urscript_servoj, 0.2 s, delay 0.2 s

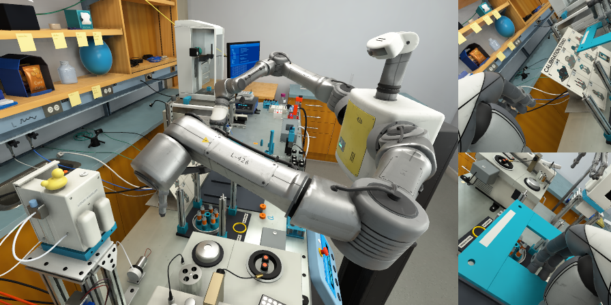R joints 94 70 -90 110 122 -43 -33, 615 -173 276, 1 1 -100, 20 98 2, 46, tips 13 19 134, 26 82 135, 6 82 135, -11 47 60. L joints 69 73 -50 84 121 -59 -38, 726 334 351, 13 -23 -97, -50 83 -26, 104, tips 9 10 133, 25 -112 135, 6 -113 135, -11 -113 131. Torso joints 856. Base. Camera 528 829 731, 4 -89 -46, -100 -6 3
servoj([1.6377, 1.2189, -1.5731, 1.9172, 2.1300, -0.7556, -0.5690]) # right
rq_move(141) # right
set_thumb([0.013, 0.019, 0.134]) # right
set_index([0.026, 0.082, 0.135]) # right
set_middle([0.006, 0.082, 0.135]) # right
set_ring([-0.011, 0.047, 0.060]) # right
servoj([1.1963, 1.2669, -0.8768, 1.4591, 2.1195, -1.0357, -0.6696]) # left
rq_move(0) # left
set_thumb([0.009, 0.010, 0.133]) # left
set_index([0.025, -0.112, 0.135]) # left
set_middle([0.006, -0.113, 0.135]) # left
set_ring([-0.011, -0.113, 0.131]) # left
set_torso([0.856])
set_base([0.000, 0.000, 0.0000])

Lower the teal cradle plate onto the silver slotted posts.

servoj([1.7319, 1.0374, -1.6241, 1.9135, 2.0356, -0.6478, -0.3443]) # right
rq_move(177) # right
set_thumb([0.016, 0.060, 0.120]) # right
set_index([0.024, 0.059, 0.130]) # right
set_middle([0.006, 0.060, 0.128]) # right
set_ring([-0.011, 0.046, 0.060]) # right
servoj([1.1943, 1.2684, -0.8765, 1.4619, 2.1201, -1.0337, -0.6697]) # left
